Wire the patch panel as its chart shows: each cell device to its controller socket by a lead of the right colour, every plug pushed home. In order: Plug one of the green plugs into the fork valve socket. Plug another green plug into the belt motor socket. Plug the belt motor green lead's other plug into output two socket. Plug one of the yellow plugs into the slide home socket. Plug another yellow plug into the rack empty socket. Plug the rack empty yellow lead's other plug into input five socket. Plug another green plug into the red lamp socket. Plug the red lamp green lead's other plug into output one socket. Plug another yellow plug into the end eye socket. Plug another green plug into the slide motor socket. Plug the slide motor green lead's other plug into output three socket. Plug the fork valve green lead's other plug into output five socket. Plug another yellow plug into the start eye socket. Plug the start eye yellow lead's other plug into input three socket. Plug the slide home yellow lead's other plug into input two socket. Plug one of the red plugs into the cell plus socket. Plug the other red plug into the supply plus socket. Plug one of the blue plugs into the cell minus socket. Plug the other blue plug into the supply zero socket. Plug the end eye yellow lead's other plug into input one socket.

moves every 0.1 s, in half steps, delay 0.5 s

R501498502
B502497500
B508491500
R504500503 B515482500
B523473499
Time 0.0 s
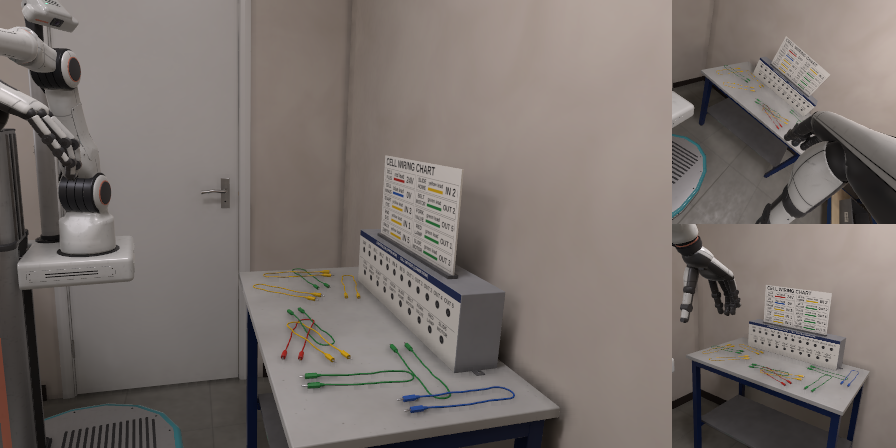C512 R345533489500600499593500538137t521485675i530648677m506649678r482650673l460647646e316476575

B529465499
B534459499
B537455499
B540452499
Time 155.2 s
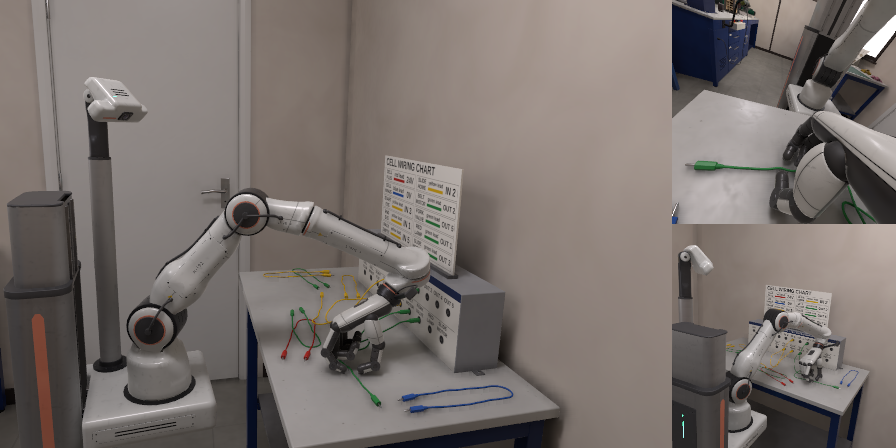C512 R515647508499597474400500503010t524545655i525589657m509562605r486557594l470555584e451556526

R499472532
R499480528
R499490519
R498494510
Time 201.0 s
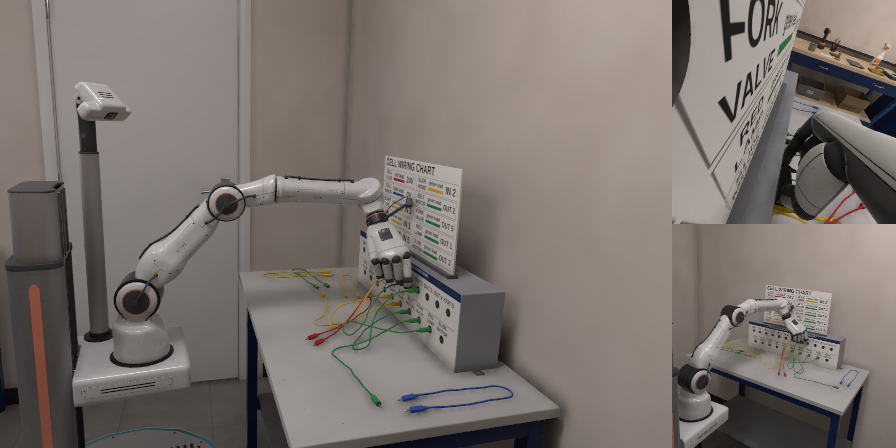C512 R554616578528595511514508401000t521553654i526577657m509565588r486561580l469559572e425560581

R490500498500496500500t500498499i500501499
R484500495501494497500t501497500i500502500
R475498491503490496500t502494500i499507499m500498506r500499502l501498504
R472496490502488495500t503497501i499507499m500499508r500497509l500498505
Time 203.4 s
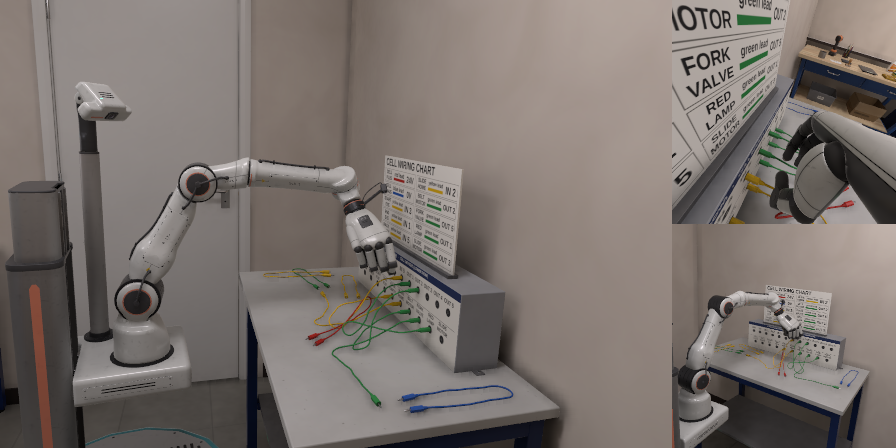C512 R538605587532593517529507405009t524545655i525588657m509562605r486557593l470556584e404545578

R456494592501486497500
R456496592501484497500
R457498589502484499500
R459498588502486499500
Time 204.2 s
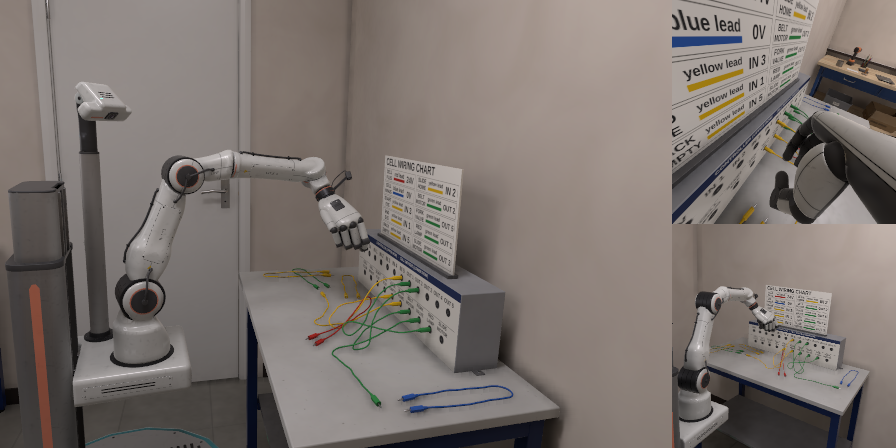C512 R520601625531593520545504411010t524545655i525588657m509562605r486557593l470556584e394542584

R458512586501484497500
R458524586501484497500
R460534583502486499500
R463544579502486499500
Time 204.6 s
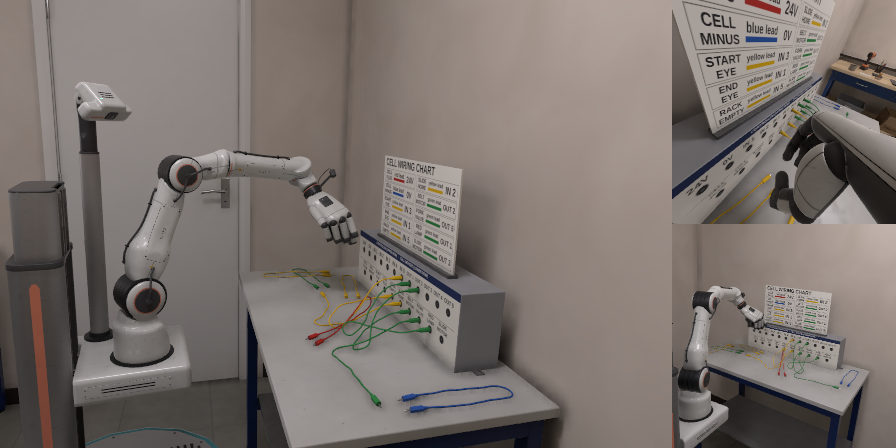C512 R510602648530592524556503417010t524545655i525588657m509562605r486557593l470556584e391542589

R464552573502486499500
R466560568504486498500
R469564564504488498500
R470570563502488499500
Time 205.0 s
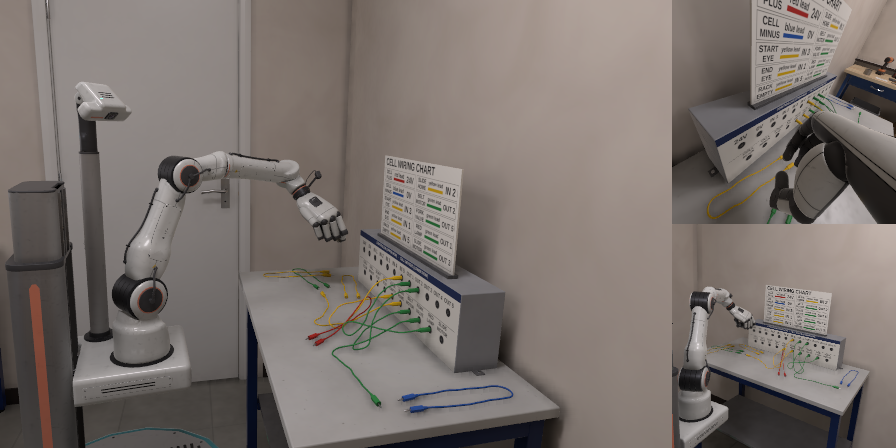C512 R502606665530592526564501423010t524545655i525588657m509562605r486557593l470556584e390543593

R475566559501490497500
R481560549502492499500
R489548538502494499500
R496530522
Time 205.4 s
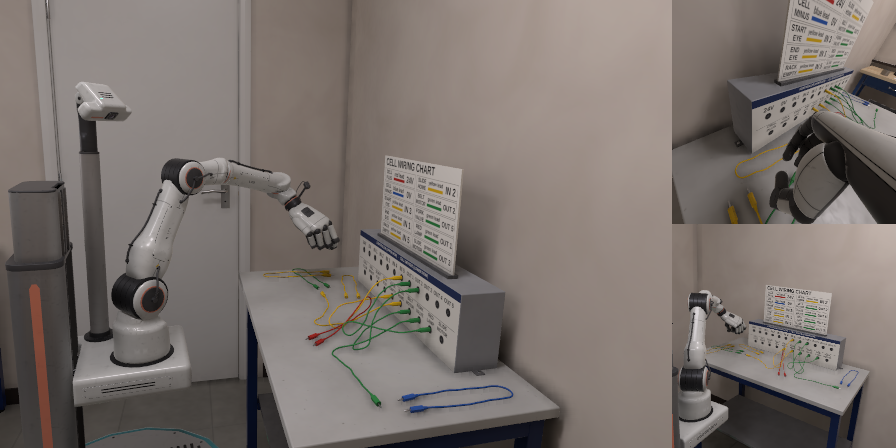C512 R494618682528591529571501430010t524545655i525588657m509562605r486557593l470556584e390545599

R499516512
R500508504
R500504500
hold
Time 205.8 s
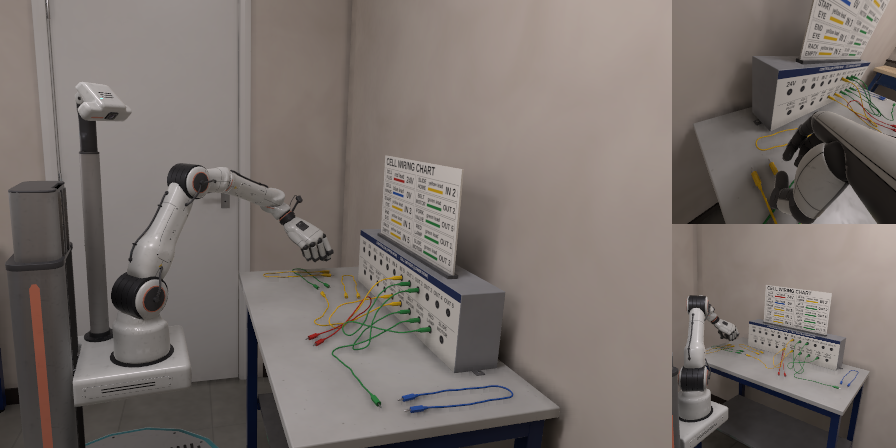C512 R489634696527591531576499435010t524545655i525588657m509562605r486557593l470556584e392551609

hold
hold
hold
hold
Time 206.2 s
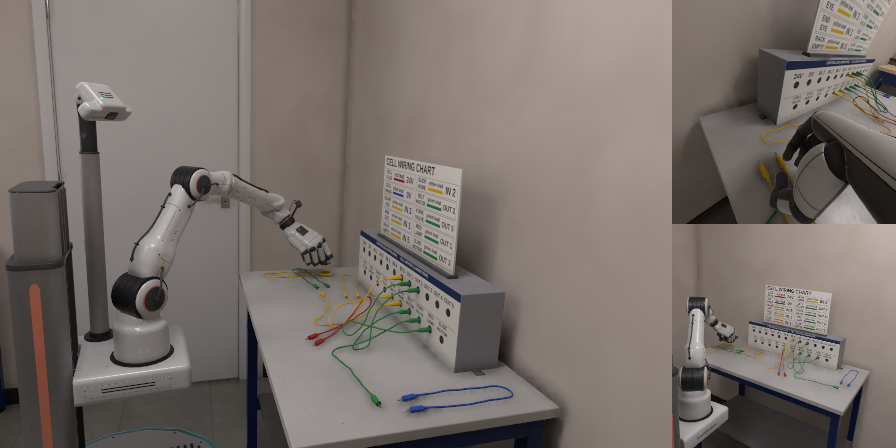C512 R489637698527591531576500435010t524545655i525588657m509562605r486557593l470556584e392552610

R501496497
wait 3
R506506506500502500500
R512514514500506500500
R519528524502510499500
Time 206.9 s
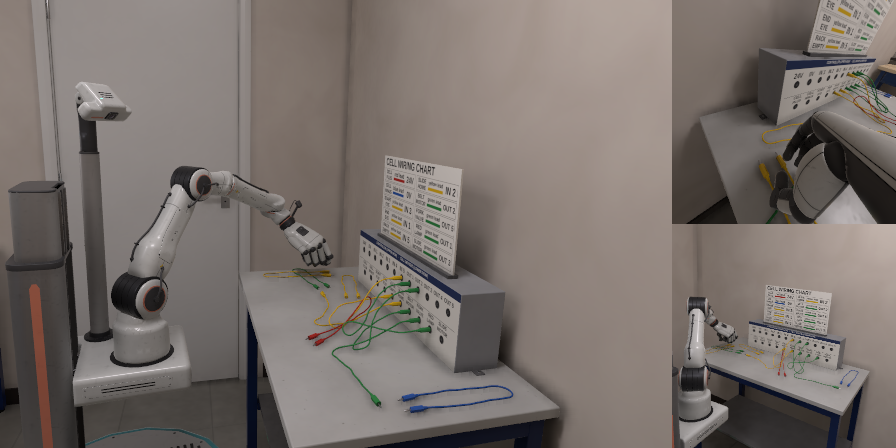C512 R489637698527591532576500435010t524545655i525588657m509562605r486557593l470556584e392552610

R524536528502512499500
R519538522
R510530510
R504520503
R500514500
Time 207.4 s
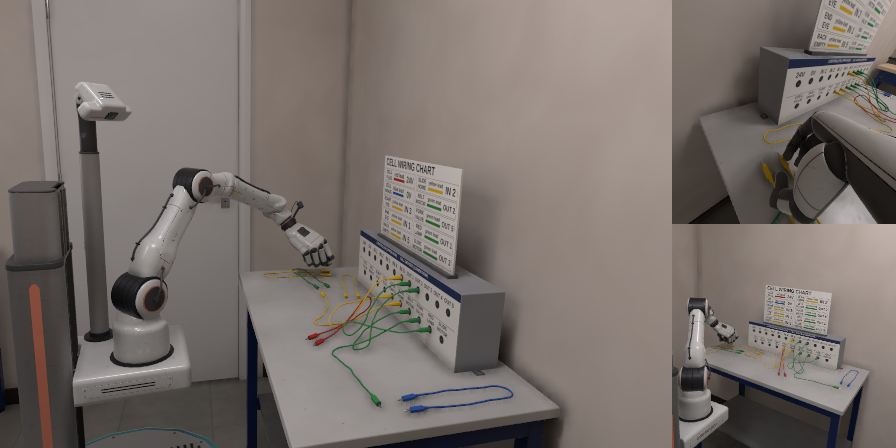C512 R491639700528591531574500433010t524545655i525588657m509562605r486557593l470556584e395556615

R499508498
hold
hold
Rt500506500i500495500
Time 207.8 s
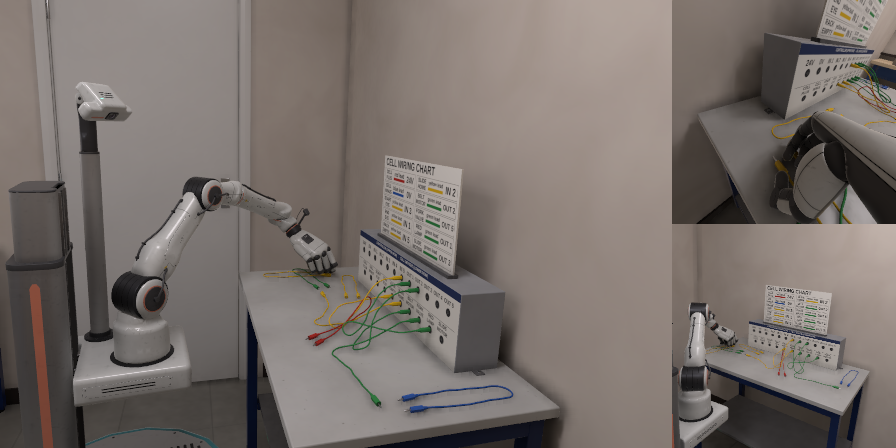C512 R495647705529591530571500430010t524545655i525588657m509562605r486557593l470556584e399561621

hold
Ri500495500
Rt500498501i500501501
Rt500504498i501494497m500500498r500500499l500500499
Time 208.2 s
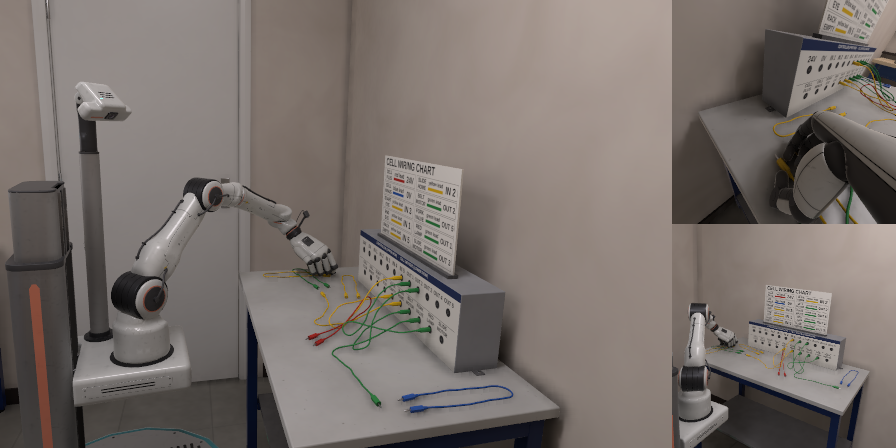C512 R495648705530591530571500430009t524545654i525588656m509562605r486557593l470556584e399561621

Rt501512494i503487493m500499495r500500496l500500496
Rt502518491i504482490l501500496
Rm500500495r500500496l501501496
Rt502517493i502484492m500500495r499500496l501501496
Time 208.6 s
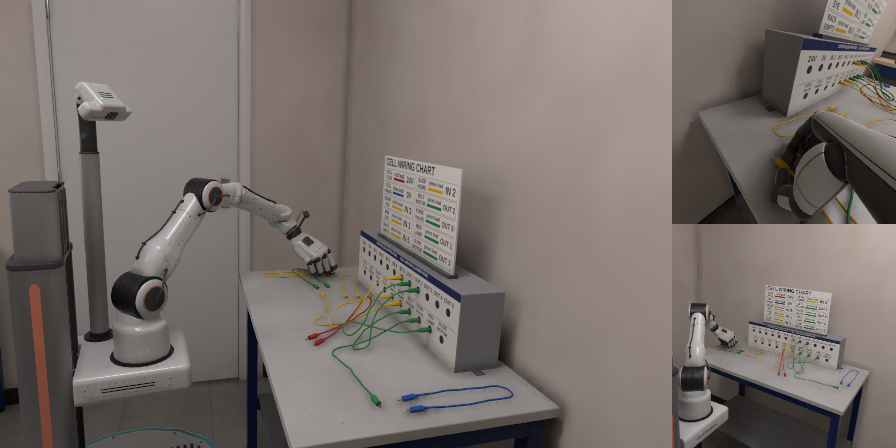C512 R495648705530591530571500430002t525550654i525584656m509562605r486557593l470556584e399562621

Ri500483492m500500496r499500496
Rt502517492m500500496r500501496l500501497
Rt503518490m500500496r500501496l500501497
Rt504518490m500500496r500501496l500501497
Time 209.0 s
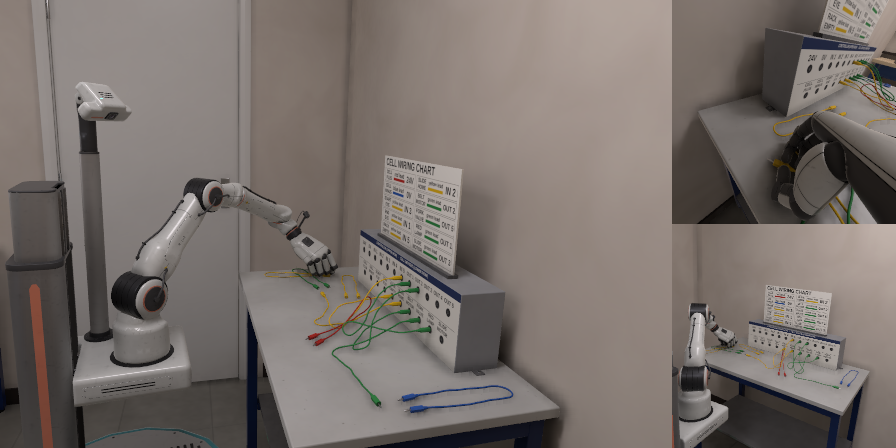C512 R495649705530591530571500430000t525553652i529580654m509561600r486557590l470556581e399562621

Rt505518490m500501497l500501497
Rm500501497r500502498l500501498
Rt502509495i493493496m500501500r500501500l500500499
Rt499500500i498499499m500499502r500499501l500499502
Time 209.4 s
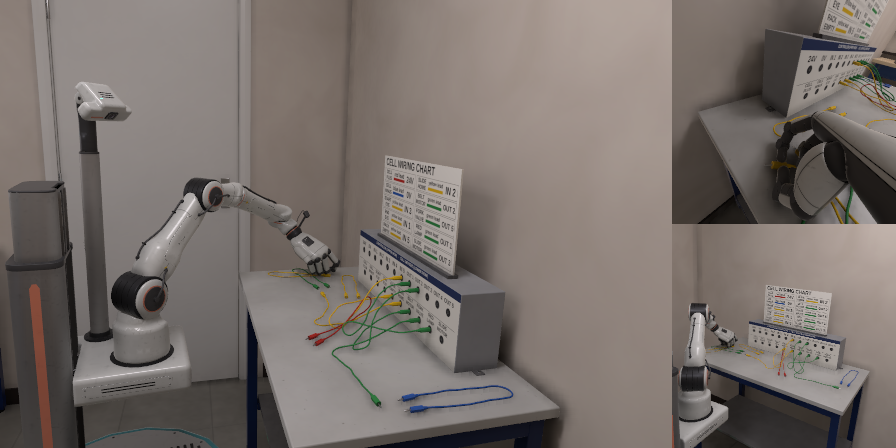C512 R495648705530591530571500430000t524553654i537576654m509561594r486558584l470558576e399562621

Rt500499500i502500500
Rt500498500i504500499
Rt500497500i502501499l501500500
Rt500496501i501502500r500500501l501500500
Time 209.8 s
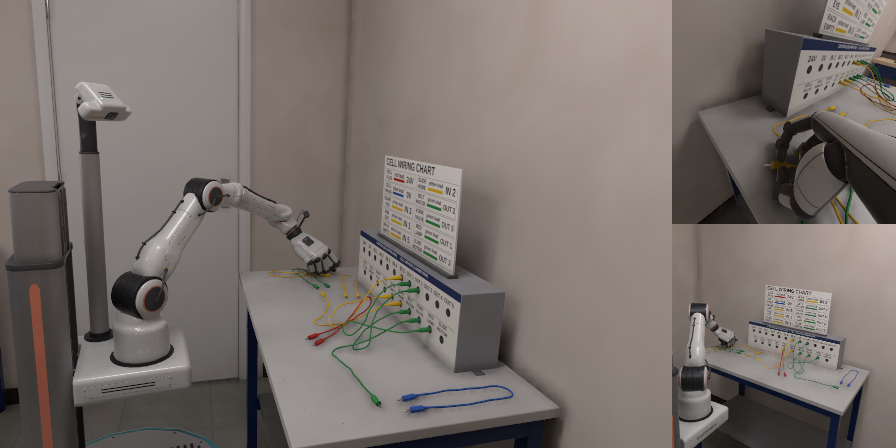C512 R495648705530591530571500430000t524553654i537577654m509562590r486559581l469559573e399562621

Rt499492502i496509502m500500506r500501505l501498503
Rt499491502i491509502m500500509r500499505l501497504
Rt499491502m500500509r500498505l501499507
Rt499492503i494502501m499501506r500498504
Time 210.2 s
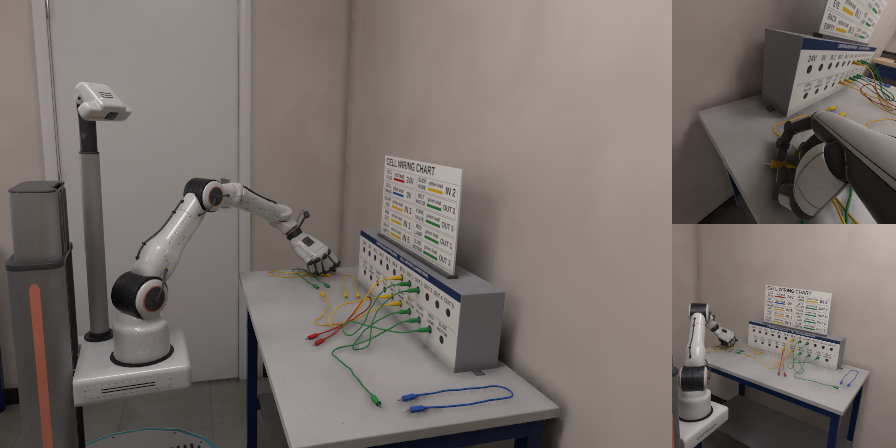C512 R495648705529591530571500430000t525552653i538579654m509561592r486557582l469558575e399562621

Ri496500500m499501504r500500503l500501504
Ri497500500r500500503l500500503
Ri498500500
Ri498500500r499501502
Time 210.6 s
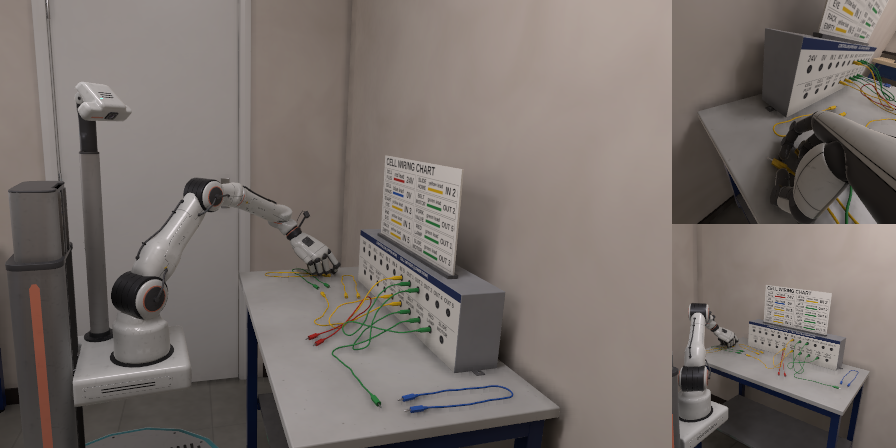C512 R495648705529591530571500430006t525547653i531588656m509561600r486557587l470555578e399562621

Ri498500500m500500501r499501502
Rt499498502
R497496499
R496484497t499499503
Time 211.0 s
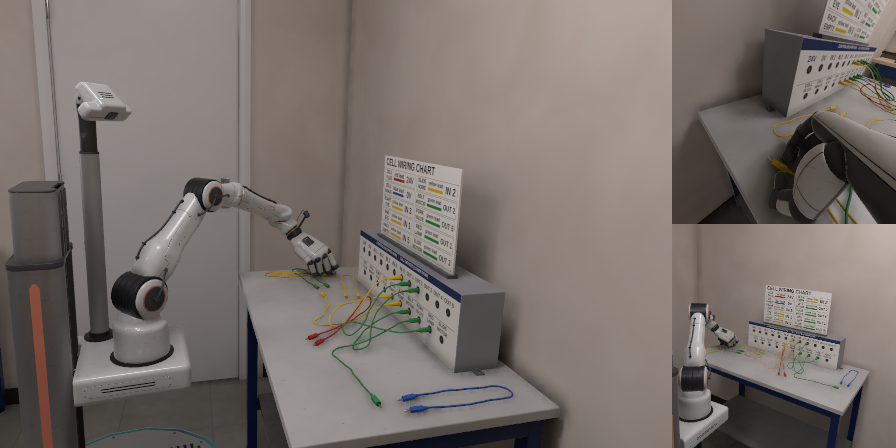C512 R495648705530591530571500430011t525543654i526588656m508562605r487556592l470555584e399561621

R492470493
R485460485t500502499i499500500
R479464477t500503498i500500501
R472470469i500499500
R473478471i500499500
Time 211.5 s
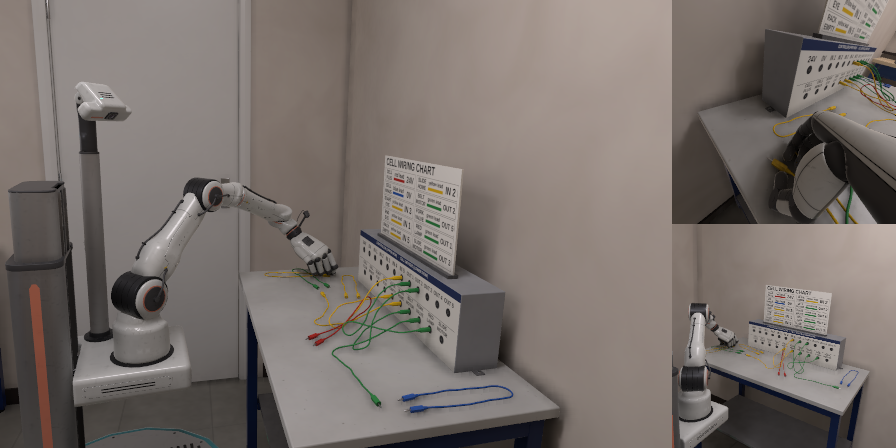C512 R495648705529591530571500430011t524543655i525588656m509562605r486557594l470556585e399561621

R479484477i500500499
R487490484t501500500
R492494489
R494496494
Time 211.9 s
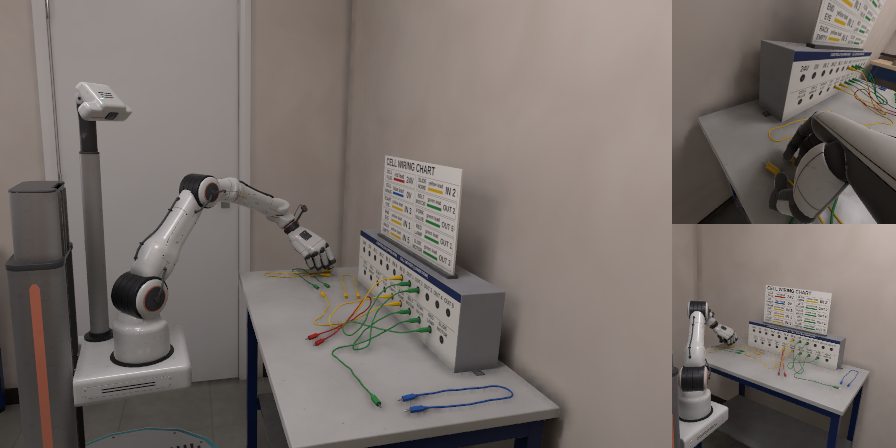C512 R492641702530591530571500430011t524543656i525589657m509562605r486557594l470556585e396557617

hold
hold
hold
R499484498
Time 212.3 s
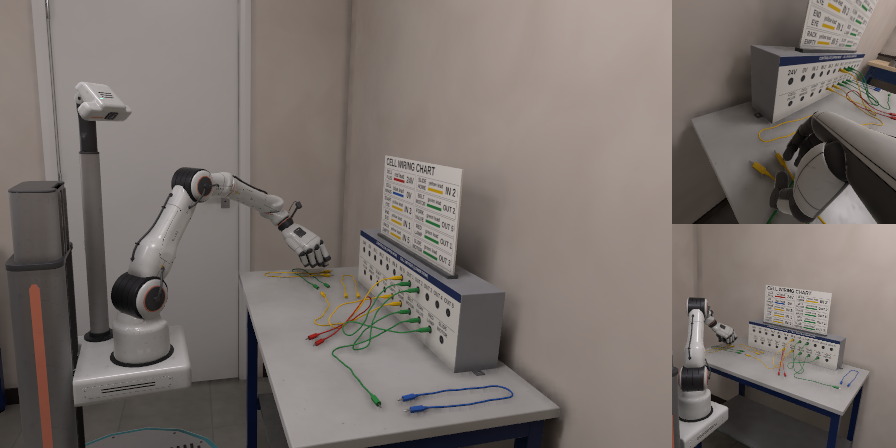C512 R487638697530591530571500430010t524545655i525589656m509562606r486557594l470556585e392552612

R499472498
R503476505500502500500
R506492511
R507508512500502500500
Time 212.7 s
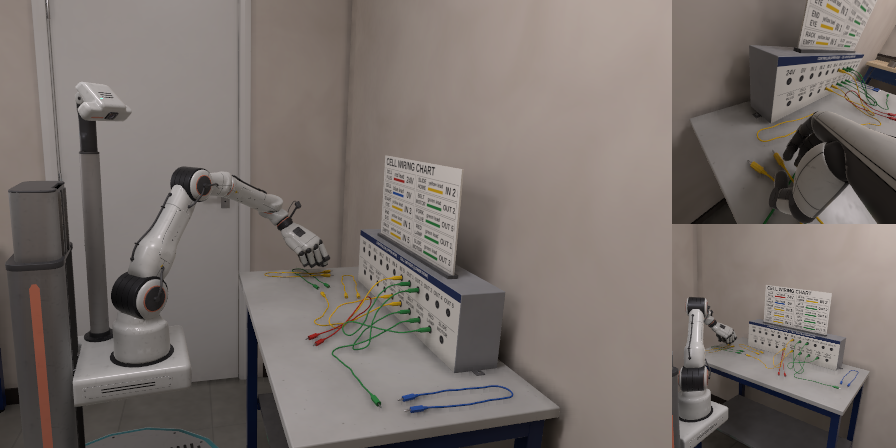C512 R487638697530591530571500430010t525545655i525589656m509562606r486557594l470556585e392552612

R506512508
R506512503
R504506503
hold
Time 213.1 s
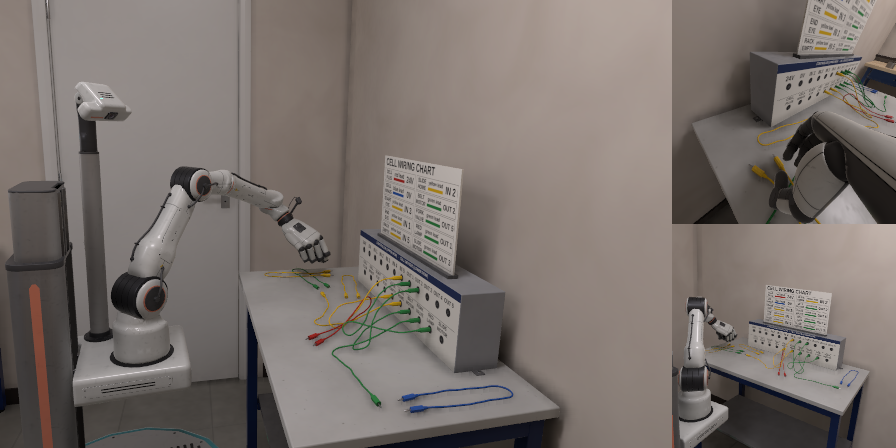C512 R488634699530591529571500429010t525545655i525589656m509562606r486557594l470556585e392553612

R499498498
hold
hold
R506506503
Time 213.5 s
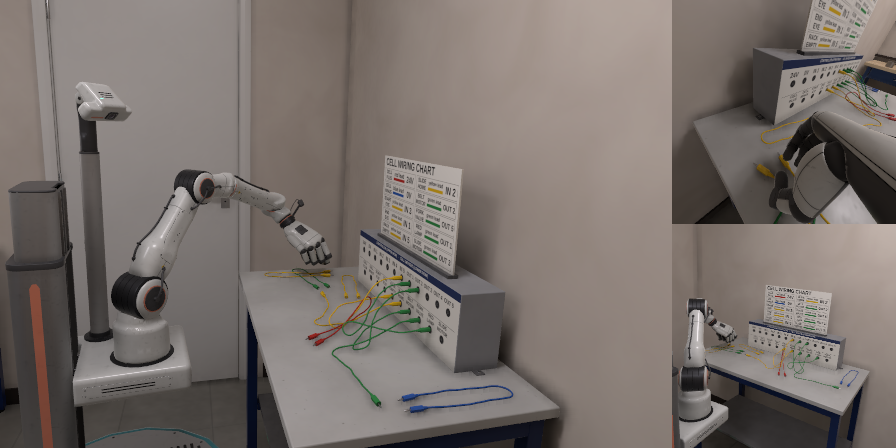C512 R489637700530591529570500429010t525545655i525589656m509562606r486557594l470556585e394555615

R515514510
R524528519
R527534522
R522538515
R512530510
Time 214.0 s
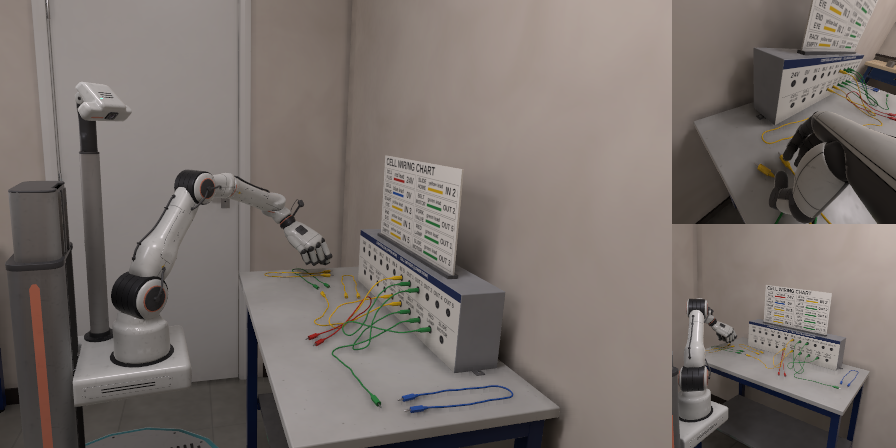C512 R490637701530591530570500429010t525545655i525589656m509562606r486557594l470556585e394556615

R505522504
R500514500
hold
R498504496t499500500
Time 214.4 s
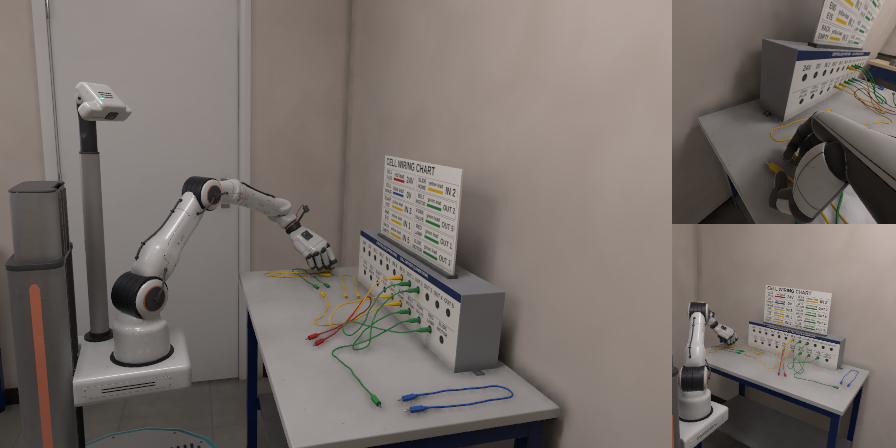C512 R495645705530591529570500428010t525545655i525589656m509562606r486557594l470556585e399562621

hold
hold
Rt499503501i500497501
Rt499504501i500496501
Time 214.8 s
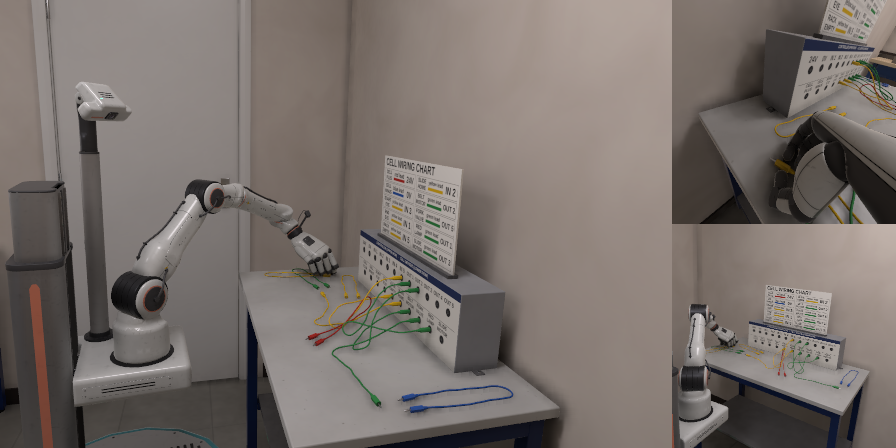C512 R496648706530591530570500429009t525545654i525589656m509562606r486557594l470556585e399563622

Rt499504500i500496500
Rt499503500i500495500
Rt499503500i500495500
hold
Rt499503500i500495500
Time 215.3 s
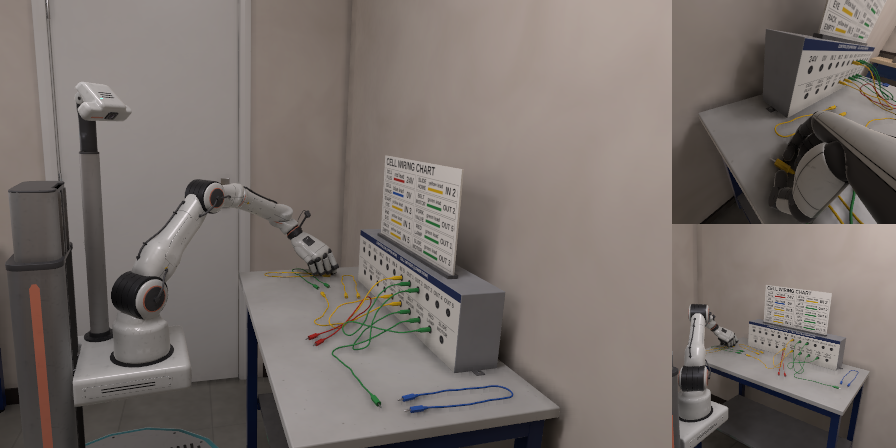C512 R496648706530591530570500429007t525547655i525587656m509562605r486557594l470556585e399563622

Rt500502498i501496498m500500499r500501499l500500499
Rt501510495i502489494m500500496r500501497l500501497
Rt502517491i504483490m500500495r500500496l501501496
Rt502518491i504483490m500500495r500500496l501501496
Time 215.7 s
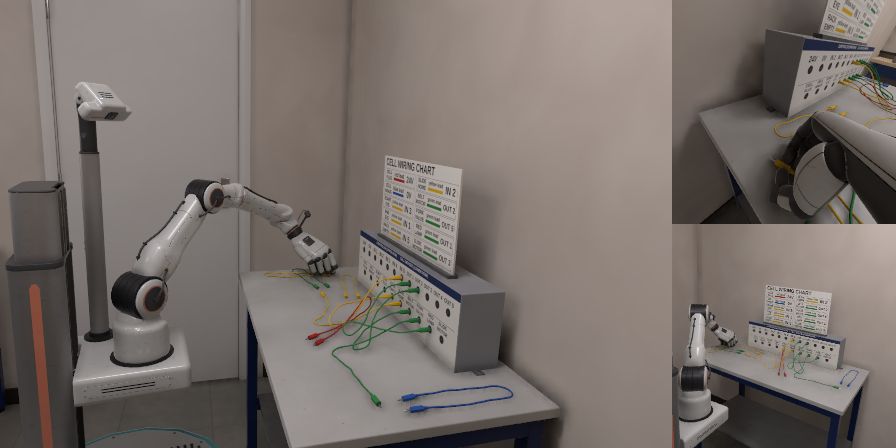C512 R496648706530591530570500429001t525550654i525583657m509562605r486557594l470556585e399563622

Rt502519491i501482490m500500495r500500496l501501496
Rm500500496r500501496l501501497
Rt504519491m500500496r500501496l501501497
Rm500500496r500501496l500501497
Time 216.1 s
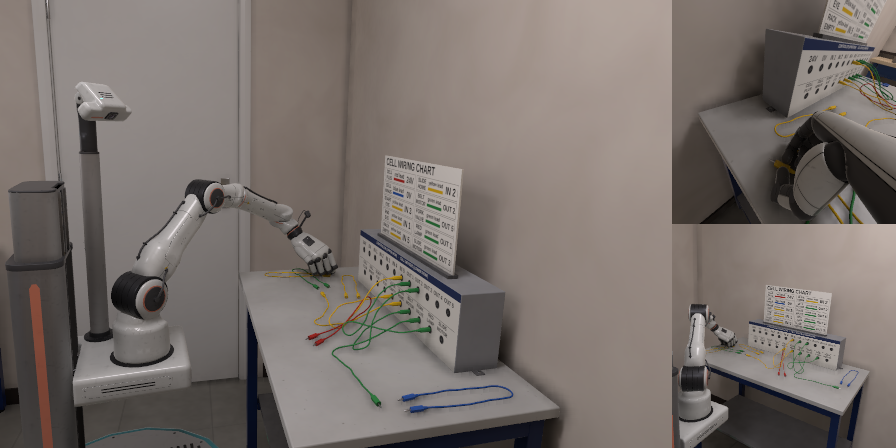C512 R496648706530591530570500429000t525552653i526580656m509562604r486557592l469556583e399563622

R499500498t504520490m500500496r500501496l500501497
R499496498m500501496r500501496l500501497
R499490498
R499480498m500502498r499502498l500501498
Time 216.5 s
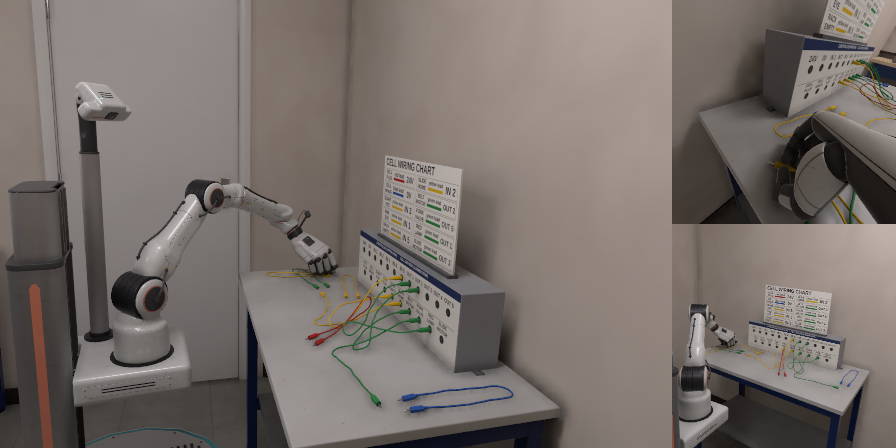C512 R496648706530591530570500429000t524552653i529578655m509562596r486558586l470558578e399563622

R498468496t504515492i500486492m500502498r499502498l500501498
R492448493t503511495i499490495m500501497r500502497l500501498
R487430489502502499500t503508496i499493496r500502498
R477412483503504496500t503509496m500500499l500499500
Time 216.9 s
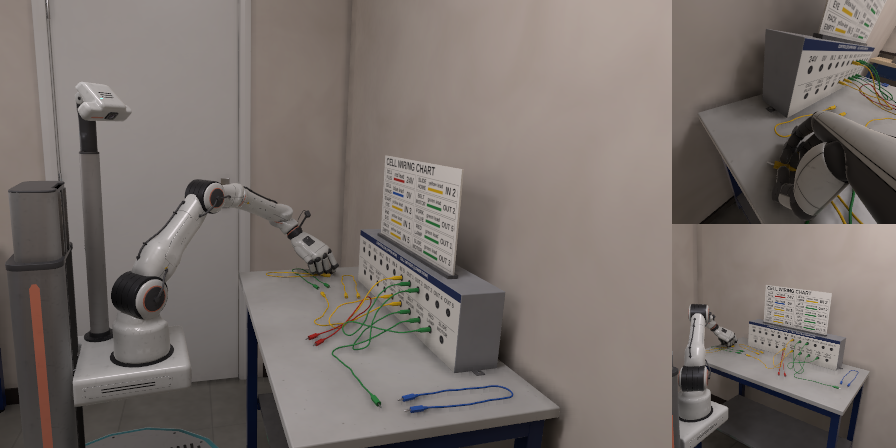C512 R496648706530591529570500429000t524553654i529578656m509562591r486559581l469559574e399563622

R470404478503504496500m500500501r499501500
R465404473503506496500t503511495i502490495
R462406471504506495500t503513493i502488493r500500501
R457408471507506492500t504515492i503487492
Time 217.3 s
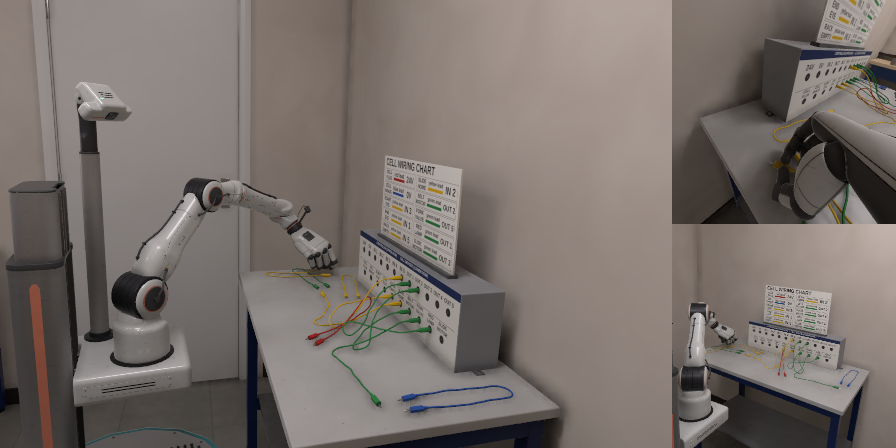C512 R495639705530591530570500429000t524553654i526578656m509564588r486561579l469560571e397559619

R455406467510506490500t504518491i503485491
R455408467513506486500t504519490i503483490
R455408467515506481500
R458406468515506478500t504520489i503481489
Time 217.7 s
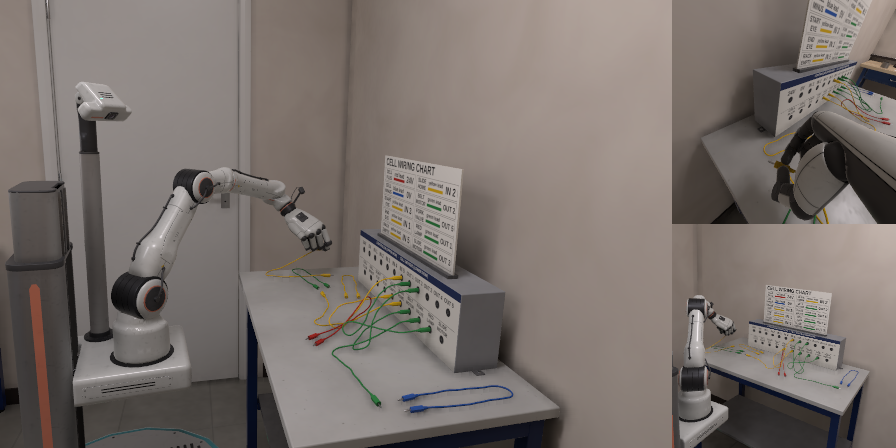C512 R488619701534589531567500426000t525553654i526578656m509564588r485562579l468560572e390551611

R462406471519506476500t503521489i499480488
R466406475521506475500
R471406479520506473500i504481489
R475404484521506471500
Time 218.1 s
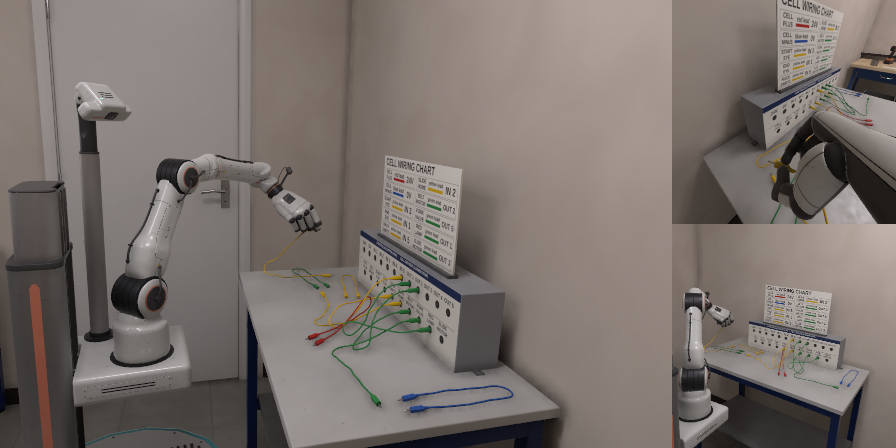C512 R479598694544582537564500423000t526553654i530578656m509564588r486561579l468559572e381543598

R482402487522508470500
R485400490521508471500
R486400491519506472500
R488402490520506473500
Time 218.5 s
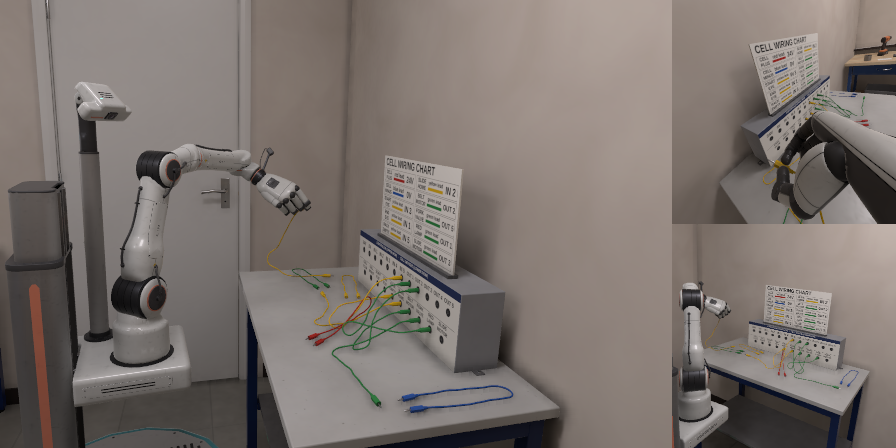C512 R472577689559566546561500421000t525553654i526578656m509564588r486561579l468559572e374539586

R488398490518506474500
R488400490514506479500
R489398492511506483500
R489398492507506487500
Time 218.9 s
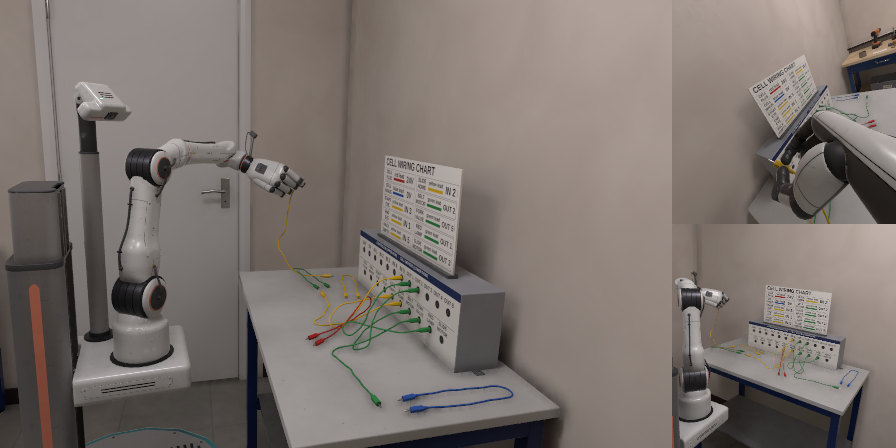C512 R469557687572546551558500418000t525553655i526578657m509564588r486561579l468559572e371538581

R488396495504504491500
R487398500503504494500
R485418506504506495500
R486476503504506495500
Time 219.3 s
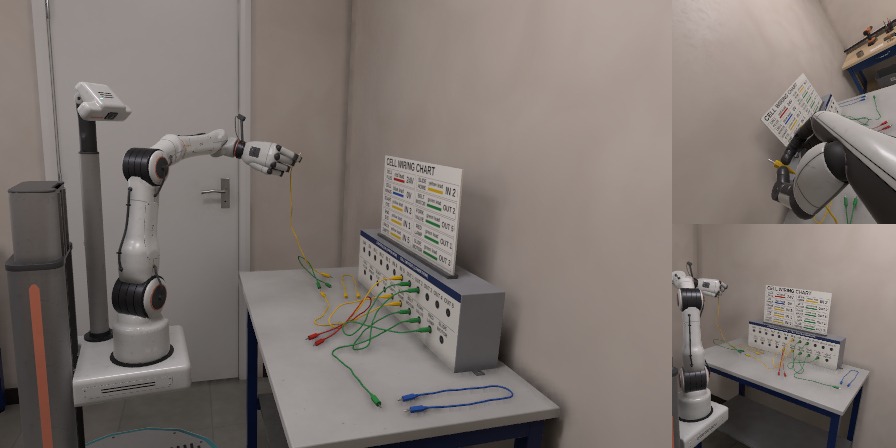C512 R466534685581526552554500416000t525553655i526578656m509564588r486561579l468559572e370538580

R493530490503506494500
R503560467502504495500
R511570444503504496500t505519489i504484490l501500500
R516574432501506497500t505521488i504482489
